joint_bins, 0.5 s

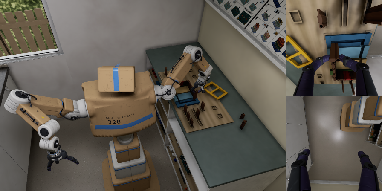R joints -8 133 18 136 -60 31 65, 254 -381 269, 0 0 -100, 0 100 0, 126, tips 0 -74 146, 0 74 147. L joints 39 139 -119 102 -30 16 144, -192 635 134, -22 2 -97, -3 -100 -1, 22, tips 0 20 145, 0 -19 147. Torso joints 584. Base. Camera 890 -92 1390, -67 17 -72, 26 97 -1

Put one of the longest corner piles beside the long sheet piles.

128 128 128 128 128 128 128 255 128 128 128 128 128 128 135 123 122 125 130 123 129 15 128 128 128 128 128 128 128 128 128 128
